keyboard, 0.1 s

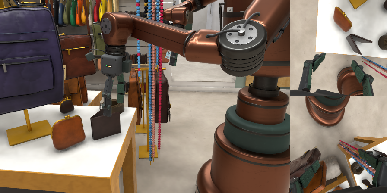R 144 266 1165, -16 96 -21, -18 -24 -95, 138. L -110 298 705, -8 100 5, 28 -2 96, 100. Camera 1048, 0 35 94, 100 1 0

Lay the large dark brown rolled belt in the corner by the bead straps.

R> a16 f14 w7 k4 e8 l2 L> a8 f4 w21 e2 j1 x21
